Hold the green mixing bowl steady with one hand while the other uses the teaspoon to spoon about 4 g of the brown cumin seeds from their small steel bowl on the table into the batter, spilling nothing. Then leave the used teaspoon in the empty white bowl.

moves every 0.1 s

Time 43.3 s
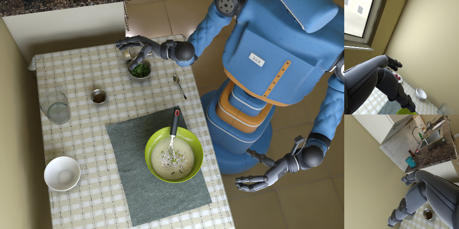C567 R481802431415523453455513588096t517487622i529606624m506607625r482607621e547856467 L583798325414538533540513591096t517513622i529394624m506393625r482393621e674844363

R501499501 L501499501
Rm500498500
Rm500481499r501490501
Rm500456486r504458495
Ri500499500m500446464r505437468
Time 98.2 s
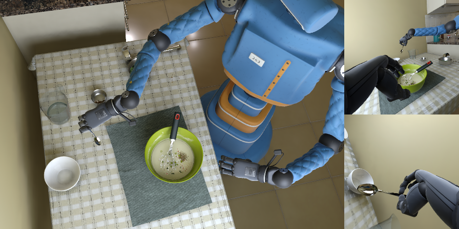C567 R441848378438578509435456438000t517536608i524552609m506544565r487542558e514824463 L585855347466581547594534508047t517485624i526422625m506421625r485421621e687845362

L502498499
R501498500
hold
hold
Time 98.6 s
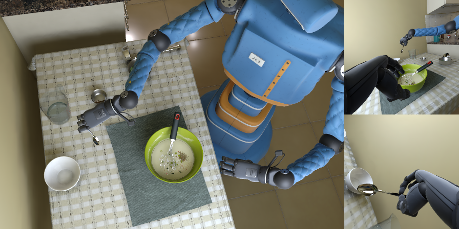C567 R440848378438578509435456438000t517536608i524552609m506544565r487542558e514824463 L586855346466581547594534508047t517485624i526422625m506421625r485421621e687844362

hold
R502497501
hold
hold
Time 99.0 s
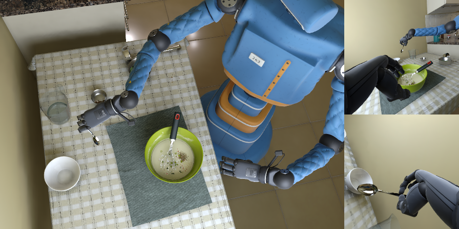C567 R440847378438578509435456438000t517536608i524552609m506544565r487542558e514824463 L586855346467581547594534508047t517485624i526422625m506421625r485421621e687844362

hold
hold
hold
Re498500498 Le499502498
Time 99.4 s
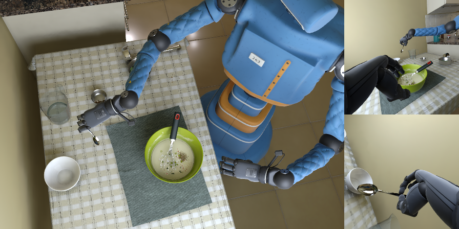C567 R440847378438578509435456438000t517536608i524552609m506544565r487542558e514824463 L586855346467581547594534508047t517485624i526422625m506421625r485421621e687844362

R502497500 L501498500
Re498504497 Le498504496
R501497501e498506498 Le498506496
Re497507498 Le499508496
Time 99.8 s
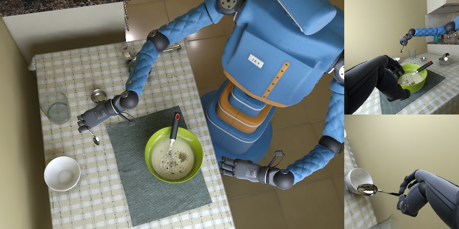C567 R440847378438578509435456438000t517536608i524552609m506544565r487542558e513826464 L586855345467581547594534508047t517485624i526422625m506421625r485421621e687846361

Re497506498 L501497501e498507496
Re497507497 Le498508495
R501497501e497508497 Le498509494
Re496510497 Le498510494
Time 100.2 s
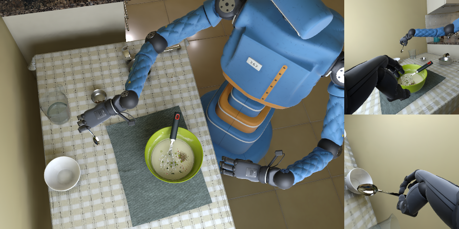C567 R440847378438578509435456438000t517536608i524552609m506544565r487542558e511829464 L586855346466581547594534508047t517485624i526422625m506421625r485421621e687850359

Re496510497 Le497511493
Re495511497 Le497511493
Re495511497 Le496512492
Re495512496 Le496513492
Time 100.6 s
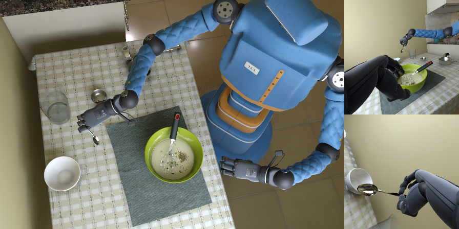C567 R440847378438578509435456438000t517536608i524552609m506544565r487542558e509834464 L586855346467582547594534508047t517485624i526422625m506421625r485421621e686855356

Re495513496 Le496513491
R501497501e494513496 L501497501e495513490
Re494514495 Le495514490
Re494514494 Le494514490
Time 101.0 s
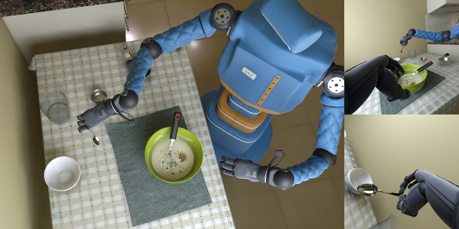C567 R440847378438578509435456438000t517536608i524552609m506544565r487542558e506840463 L586855346467582547594534508047t517485624i526422625m506421625r485421621e685861352

Re494513494 Le494514490
Re494513494 Le494514490
R501497501e494513494 Le494513489
Re494513493 Le493513489
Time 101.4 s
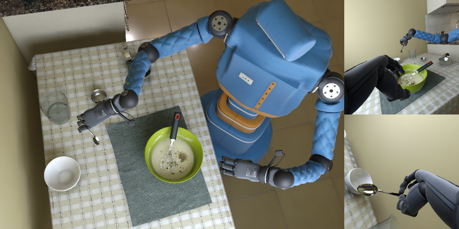C567 R440847378438578509435456438000t517536608i524552609m506544565r487542558e503846461 L586855346467582547594534508047t517485624i526422625m506421625r485421621e683867347

Re494513493 Le493513489
Rt501505497e494514493 Le492513489
Re494514492 Le492513489
Re494513492 Le492513489
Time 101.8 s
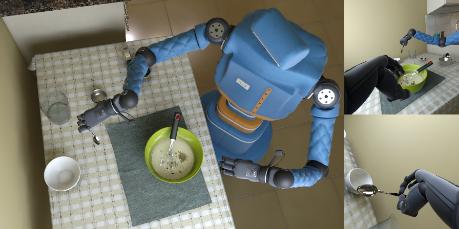C567 R440847378438578509435456438000t517536608i524552609m506544565r487542558e500852459 L586854346467581547594534508047t517485624i526422625m506421625r485421621e681873342

Re494513492 Le492512489
Re494513492 Le491512489
Re494512491 Le491512488
Re494513491 Le491511488
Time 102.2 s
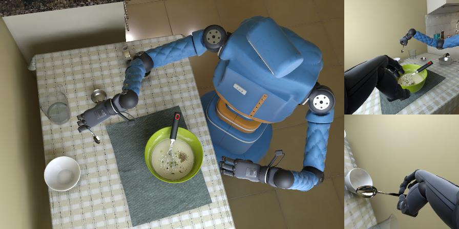C567 R440847378438578509435456438000t517536608i524552609m506544565r487542558e498858457 L586855346467582547594534508047t517485624i526422625m506421625r485421621e677878337

Re494513490 Le491511488
Re494512490 Le490511488
Re494512490 Le490511488
Re494512490 Le490510488
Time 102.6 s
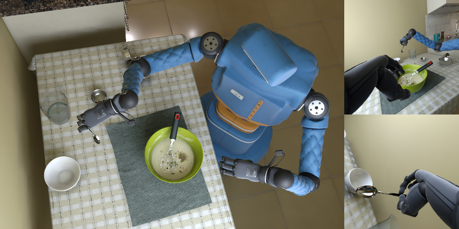C567 R440847378438578509435456438000t517536608i524552609m506544565r487542558e495863453 L586855346466582547594534508047t517485624i526422625m506421625r485421621e674883331

Re494512489 Le489510488
Re494512489 Le489510488
Re494512489 Le489510488
R502499501e494511489 Le489509488
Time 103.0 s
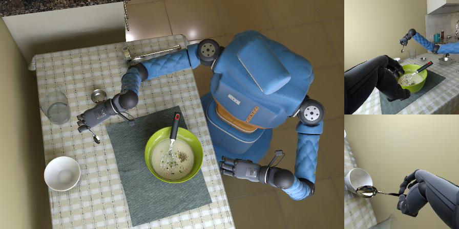C567 R440847378438578509435456438000t517536608i524552609m506544565r487542558e492868449 L586855346466582547594534508047t517485624i526422625m506421625r485421621e669887326

Re494511488 Le489509488
Re494511488 Le489508489
Re495509489 L501500500e491507491
Re496507491 Le493506493
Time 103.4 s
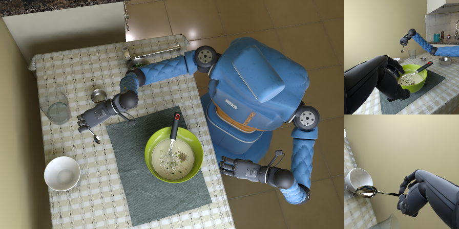C567 R440847378438578509435456438000t517536608i524552609m506544565r487542558e489873445 L586855346467582547594534508047t517485624i526422625m506421625r485421621e665889320

Re497506492 Le494506494
R501499500e497506492 Le494505495
Re498505493 Le495505495
Re498505494 Le495504496
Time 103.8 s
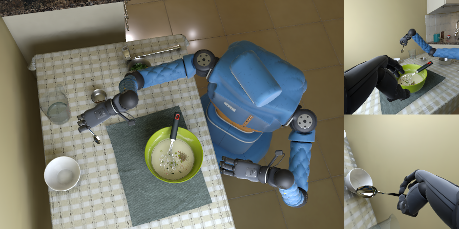C567 R440847378438578509435456438000t517536608i524552609m506544565r487542558e488875443 L586855346466582547594534508047t517485624i526422625m506421625r485421621e663891318

R501500501
Re499503495 Le497504498
L501500501
hold
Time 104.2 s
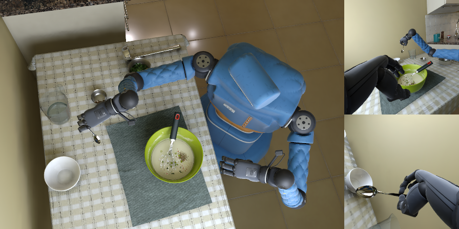C567 R440847379438578509435456438000t517536608i524552609m506544565r487542558e488876442 L586855346467582547594534508047t517485624i526422625m506421625r485421621e662892316

hold
hold
L501499500
hold
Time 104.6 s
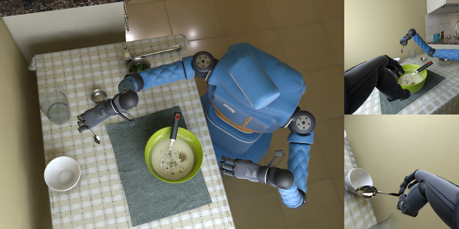C567 R440847379438578509435456438000t517536608i524552609m506544565r487542558e488876442 L586855346467581547594534508047t517485624i526422625m506421625r485421621e662891316

hold
R496502498499501499500
R490506496499502499500
R483512493498503498500
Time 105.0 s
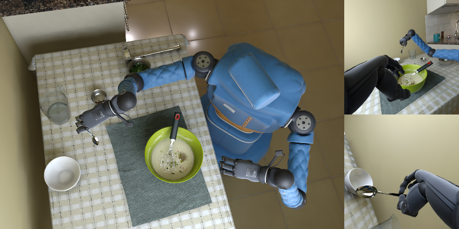C567 R438849377439579509434456440000t517536608i524552609m506544565r487542558e488877441 L586855346466582547594534508047t517485624i526422625m506421625r485421621e662891316

R475517490496505497500
R468522487495506496500
R464526485495506496500
R463528484495506496500
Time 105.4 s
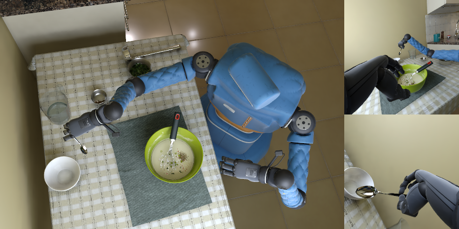C567 R425859371445583509426457448000t517536608i524552609m506544565r487542557e489878436 L586855345467582547594534508047t517485624i526422625m506421625r485421621e662891316

R464528484496506497500
R467529485496504498500
R472530487497503499500
R478530489
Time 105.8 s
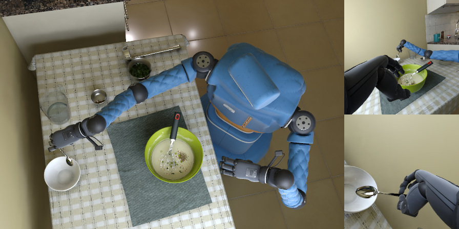C567 R410873364451586509420459456000t517536608i524552609m506544565r487542557e493877428 L586855346467582547594534508047t517485624i526422625m506421625r485421621e662891316

R484530490
R489530493499500501500
R493528495
R497523497
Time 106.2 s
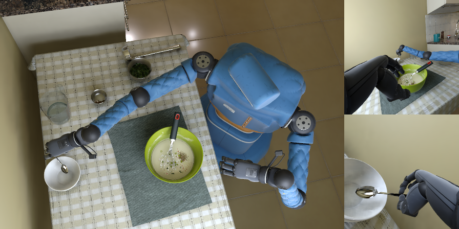C567 R404887360450586509420458457000t517536608i524552609m506544565r487542557e494879425 L586855346467582547594534508047t517485624i526422625m506421625r485421621e662891316

R500518498
R501513500
R501509501
R501505502
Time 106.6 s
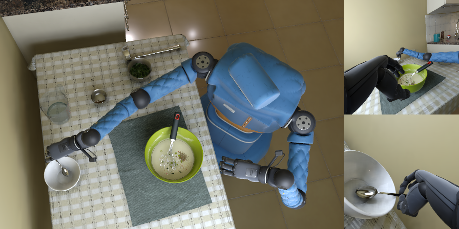C567 R403894359450586508420458457000t517536608i524552609m506544565r487542557e495882425 L586855346467582547594534508047t517485624i526422625m506421625r485421621e662891316

R502502501
R502499501
hold
hold
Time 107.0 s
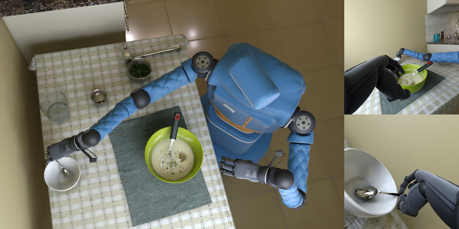C567 R403894359450586508420458457000t517536608i524552609m506544565r487542557e495883425 L586855345467581547594534508047t517485624i526422625m506421625r485421621e662891316

hold
hold
R502499502
hold
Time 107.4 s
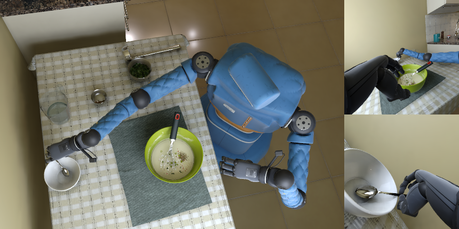C567 R403894359450586508420458457000t517536607i524552609m506544565r487542557e495883425 L586855345467581547594534508047t517485624i526422625m506421625r485421621e662891316

hold
hold
Rt501502499i500498500
Rt500500501i500499500
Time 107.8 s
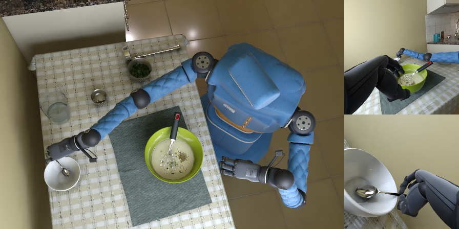C567 R403895359450586508420458457000t517536607i524553609m506544565r487542557e495883425 L586855345467581547594534508047t517485624i526422625m506421625r485421621e662891316

Rt500499500i500501500
Rt500498500i500502499
Rt500497500i500503500
Rt500496500i500503500
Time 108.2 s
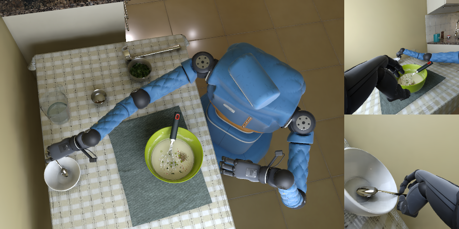C567 R403895359450586508420458457000t517534608i525555609m506544565r487542557e495883425 L586855346467581547594534508047t517485624i526422625m506421625r485421621e662891316

Rt500492500i501510500m500500504r500499503
Rt500490501i501513500m500500506r500499505
Rt500493501m500500506r500498506
Rt500497500m500500505r500499505
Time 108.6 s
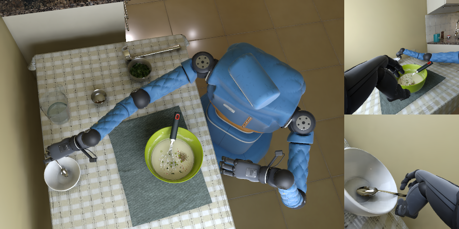C567 R403895359450586508420458457013t517526608i526566609m506544570r487541561e495883425 L586855346467581547594534508047t517485624i526422625m506421625r485421621e662891316

Rm500500504r500500504
hold
hold
Rm500500501
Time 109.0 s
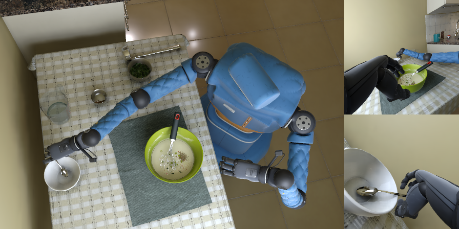C567 R403895359450586508420458457015t517524608i526569609m506544574r487541566e495883425 L586855346467581547594534508047t517485624i526422625m506421625r485421621e662891316

hold
hold
R502498502
hold
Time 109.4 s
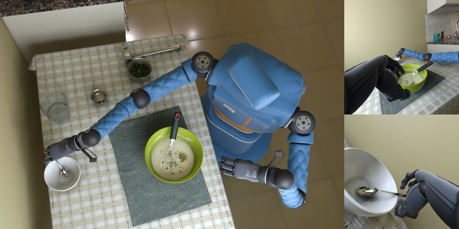C567 R403895359450586508420458457015t517524608i526569609m506544575r487541566e495883426 L586855346467581547594534508047t517485624i526422625m506421625r485421621e662891316

R502496502
R502493503
R503489505
R505484506
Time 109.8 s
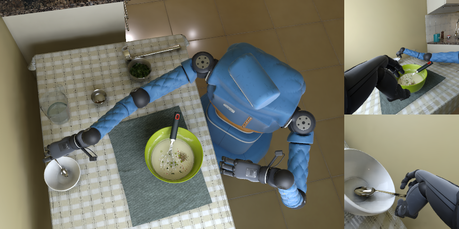C567 R404892360450586508420458457015t517524608i526569609m506544575r487541566e494883426 L586855345467581547594534508047t517485624i526422625m506421625r485421621e662891316

R507479508
R509473511
R512469514e494494510
R516467516
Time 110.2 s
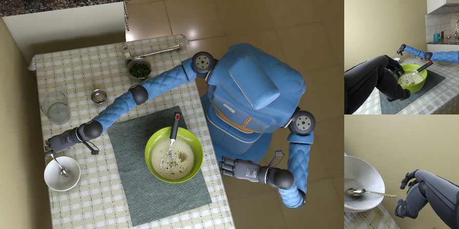C567 R407882365450586508420458457015t517524608i526569609m506544575r487541566e492882431 L586855346467581547594534508047t517485624i526422625m506421625r485421621e662891316

R521468519
R526469520
R530472521
R534475522
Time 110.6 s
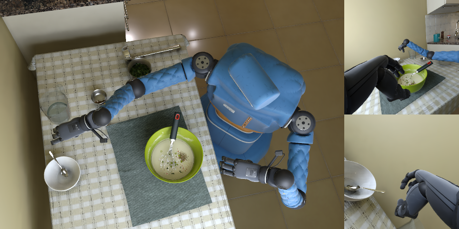C567 R417869373449586508421457457015t517524608i526569609m506544575r487541566e489882438 L586855346467581547594534508047t517485624i526422625m506421625r485421621e662891316

R533477521
R528480519
R522485515
R516489510
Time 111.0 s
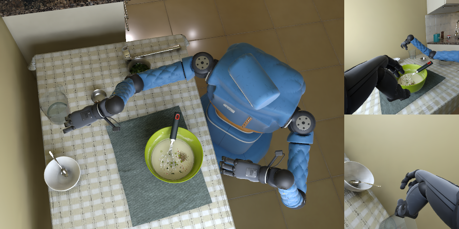C567 R429861382449586508421457457015t517524608i526569609m506544575r487541566e488883444 L586855346467581547594534508047t517485624i526422625m506421625r485421621e661892316

R509493505
R504496503
hold
hold
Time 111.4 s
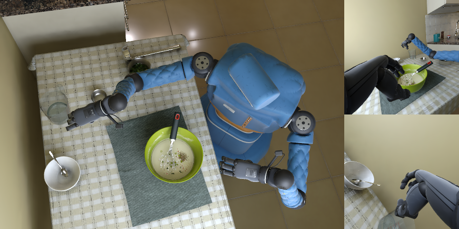C567 R431860383450586508420458457015t517524608i526569609m506544575r487541566e488882444 L586855345467581547594534508047t517485624i526422625m506421625r485421621e661892316

hold
hold
hold
R501498499
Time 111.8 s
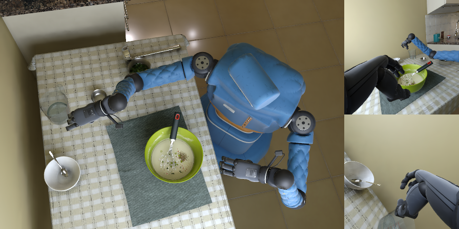C567 R431860383450586508420458457015t517524608i526569609m506544575r487541566e488882444 L586855346467581547594534508047t517485624i526422625m506421625r485421621e661892316

hold
hold
hold
hold
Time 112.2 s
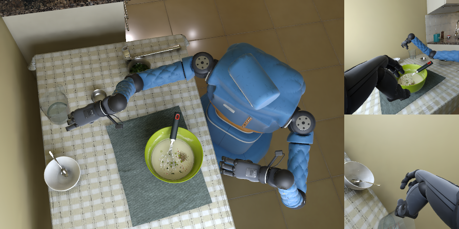C567 R431859383450586508420458457015t517524608i526569609m506544575r487541566e488882444 L586855346467581547594534508047t517485624i526422625m506421625r485421621e661891316

hold
hold
hold
hold
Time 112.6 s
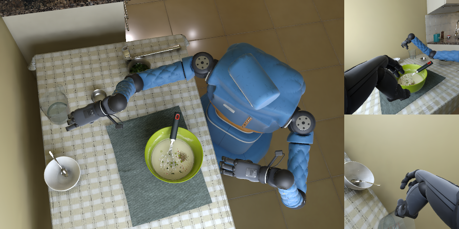C567 R431859383450586508420458457015t517524608i526569609m506544575r487541566e488882444 L586855346467581547594534508047t517485624i526422625m506421625r485421621e662891316

hold
hold
hold
hold
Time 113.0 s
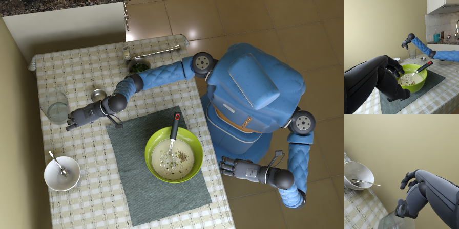C567 R431860383450586508420458457015t517524608i526569609m506544575r487541566e488882444 L586855346467581547594534508047t517485624i526422625m506421625r485421621e662892316

hold
hold
hold
hold
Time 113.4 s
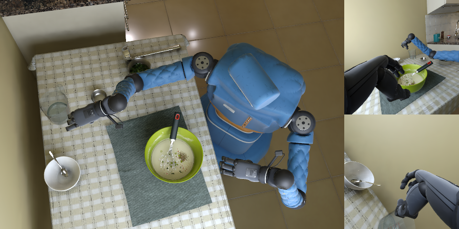C567 R431860383450586508420458457015t517524608i526569609m506544575r487541566e488882444 L586855346467581547594534508047t517485624i526422625m506421625r485421621e662892316

done
